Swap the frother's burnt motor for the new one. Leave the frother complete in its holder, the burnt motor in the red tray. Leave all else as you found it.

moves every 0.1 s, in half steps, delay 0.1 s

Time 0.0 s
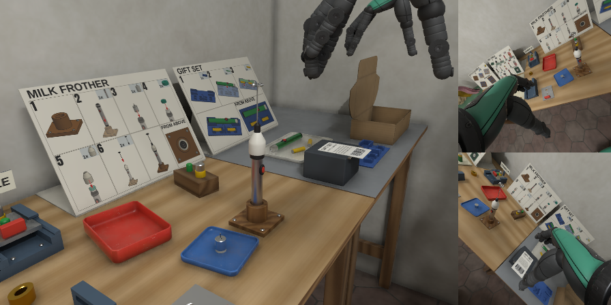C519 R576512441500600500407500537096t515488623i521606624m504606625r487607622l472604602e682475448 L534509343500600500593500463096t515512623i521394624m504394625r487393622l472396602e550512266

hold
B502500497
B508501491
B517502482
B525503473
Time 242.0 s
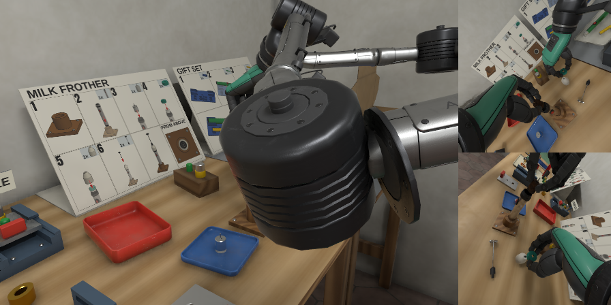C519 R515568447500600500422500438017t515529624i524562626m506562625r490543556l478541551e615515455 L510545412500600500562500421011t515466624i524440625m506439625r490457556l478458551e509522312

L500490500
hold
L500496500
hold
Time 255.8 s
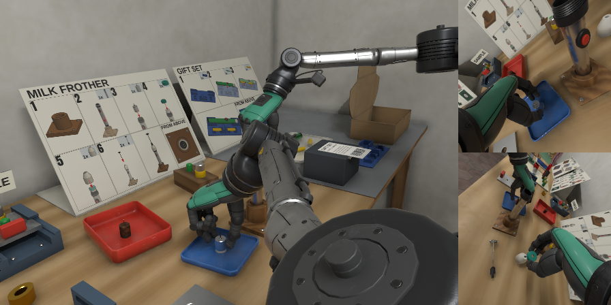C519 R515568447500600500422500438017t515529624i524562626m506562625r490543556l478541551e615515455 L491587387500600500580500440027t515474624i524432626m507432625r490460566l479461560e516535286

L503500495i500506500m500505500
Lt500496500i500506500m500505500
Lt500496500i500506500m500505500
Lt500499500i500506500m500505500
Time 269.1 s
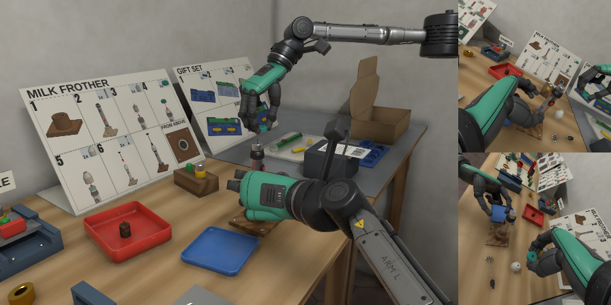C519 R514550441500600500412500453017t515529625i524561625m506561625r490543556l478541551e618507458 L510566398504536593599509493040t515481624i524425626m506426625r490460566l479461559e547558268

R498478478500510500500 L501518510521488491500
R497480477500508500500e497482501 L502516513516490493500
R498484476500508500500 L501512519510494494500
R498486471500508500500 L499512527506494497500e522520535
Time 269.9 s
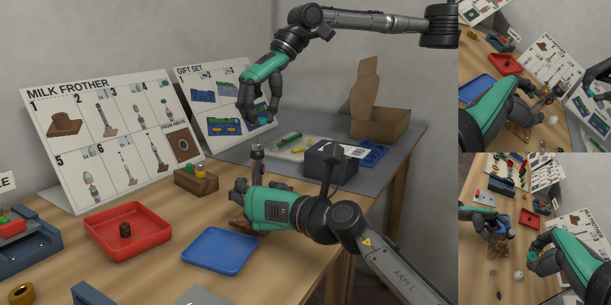C519 R513543430500600501407500464017t515529625i524561625m506561625r490543556l478541551e617502458 L510571407495519598600502504040t515481624i524425626m506426625r490460566l479461559e565569281

R497494473500506500500 L501504519503498499500
R497496477500504500500
R499496486
hold
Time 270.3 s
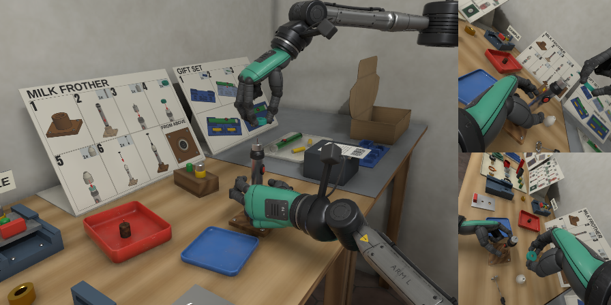C519 R513542425500600500405500468017t516529625i524562626m506561625r490543556l478541551e616501457 L510572410494517598600501506040t515481624i524425626m506426625r490460566l479461559e567571286

hold
R500500500
hold
Lt500495500i500507500m500505500
R500500500500502500500 L497500496
Li500507500m500505500
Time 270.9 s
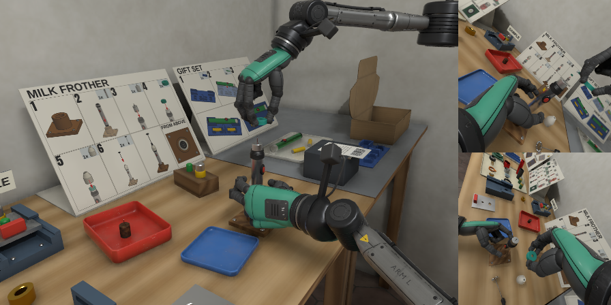C519 R513542425500600500405500468017t516529625i524562626m506561625r490543556l478541551e616501457 L510572410494517598600501506038t515480624i524427626m506426625r490460566l479461559e567571286

Lt500496500i500507499m500505500
R500498500 L500498500t500496500i500507500m500505500
Lt500496500i500506500m500505500
Rt501517495i498488496 Lt500496500i500505500m500505500
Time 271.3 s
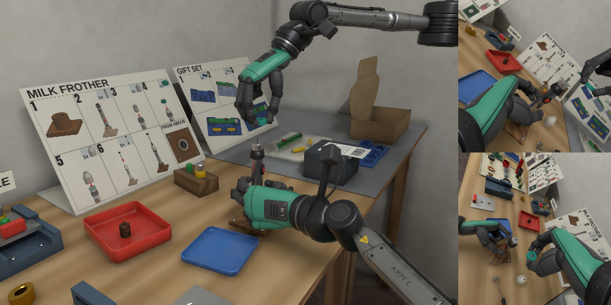C519 R513542425500600500405500469017t516529625i524562626m506561625r490543556l478541551e616501457 L510572410494517598600501506024t515475624i524436625m506433625r490460566l479461559e567571285

Lt500495500i500502500m500505500
Lt500501500m500505500
Lt500498499i499503499m500501499
Lt501483495i498511496m499507496r500500499l500500499
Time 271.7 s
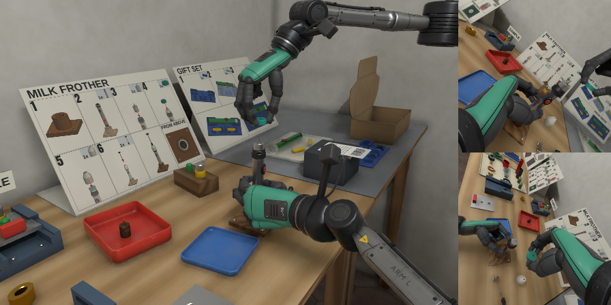C519 R513542425500600500405500469017t516530624i524562626m506561625r490543556l478541551e616501457 L510572410494517598600501506020t515473625i524438626m506438626r490460566l479461559e567571285

Lt503468488i497516494m499513493r500500497l500500498
Lt505460482i496520491m499517491l501500497
Lr500500497
Li497521491m499517492r500500497l501499497
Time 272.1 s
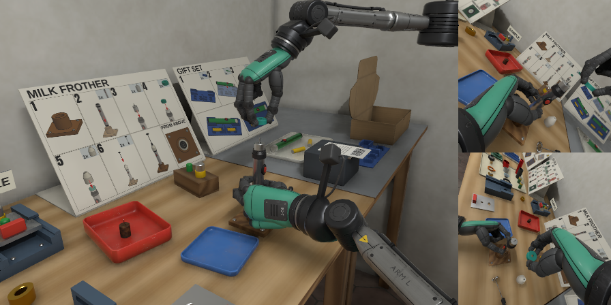C519 R513542425500600500405500469017t516530624i524562626m506561625r490543556l478541551e616501457 L510572410494517598600501506016t515471624i524440626m506439625r490460564l479461557e567571285

Lt505463483
Lr500500497l500500498
Li493519492r500499497l500500498
hold
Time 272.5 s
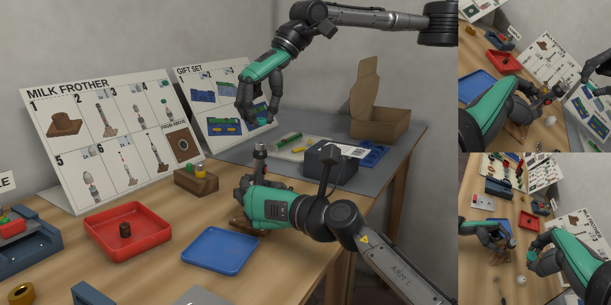C519 R513542425500600500405500469017t516530624i524562626m506561625r490543556l478541551e616501457 L510572410494518598600500506015t515471624i528441625m507440624r490460560l479460555e567571285

hold
Lt506462482i495520491r500499498l500499498
hold
hold
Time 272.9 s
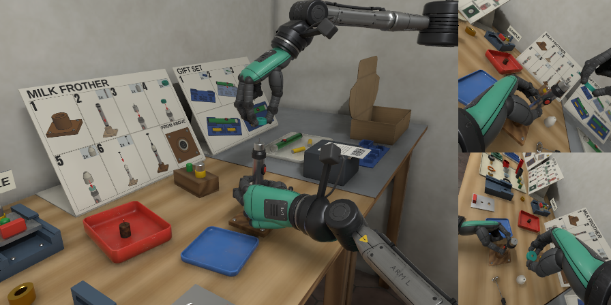C519 R513542425500600500405500469017t516530624i524562626m506561625r490543556l478541551e616501457 L510572410494517598600501506016t514471624i524440626m506439625r490458557l479460552e567571285

Li496521491r499499499l500499499
L503502499
hold
L500500500
hold
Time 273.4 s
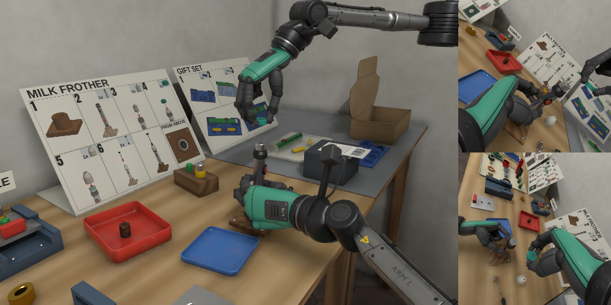C519 R513542425500600500405500469017t516530624i524562626m506561625r490543556l478541551e616501457 L510572409494517598600500506015t515471624i528441625m507440625r490458556l478459551e568571285

hold
R499500493
R499500486
R497500480
R497498480
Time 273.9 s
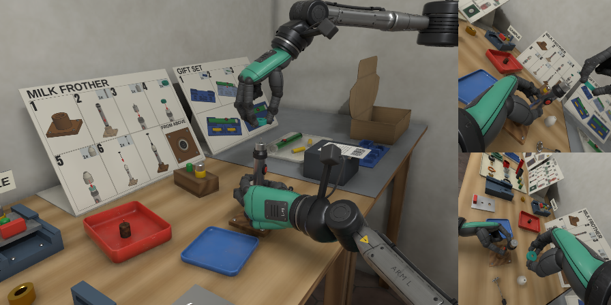C519 R513542424500600500405500469017t516530624i524562626m506561625r490543556l478541551e615501457 L510572409494518598600500506015t515471624i528441625m507440625r490458556l478459551e567571285

R497498477498500499500 Lt506462482i491521491r500499499
R498500476
R495500476
R495500476
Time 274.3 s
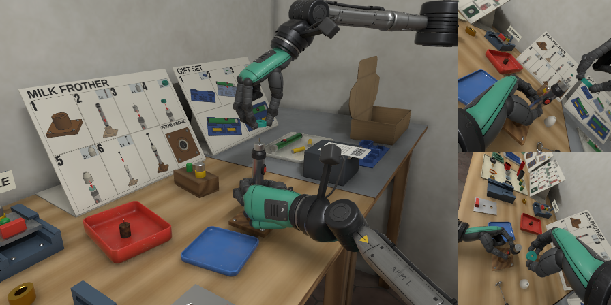C519 R512542419500600500405500469017t516530624i524562626m506561625r490543556l478541551e614501456 L510572409494517598600501506016t515470624i517440625m506439625r490457556l478459551e567571285

R494500478
R494500478
R496502479e490492494 Lt505463483
R496504479
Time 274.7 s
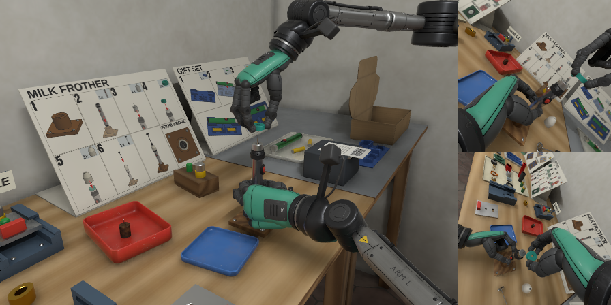C519 R511542415500600500405500469017t516530624i524562626m506561625r490543556l478541551e611501455 L510572409494517598600501506016t515470624i516440625m506439625r490457556l478459551e567571286

R495506484
R498510487
R499506493 Lt504463483
hold
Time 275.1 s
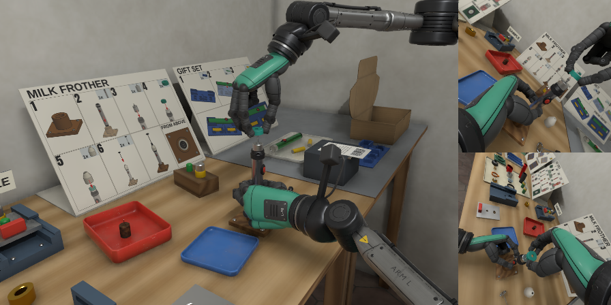C519 R510544411500600500405500469017t516530624i524562626m506561625r490543556l478541551e609500454 L510572409494517598600501506016t515470624i517440625m506439625r490457556l478459551e568571286

hold
hold
R502500501 Lt503463483i503523490
R503502502498500503500
R503504502
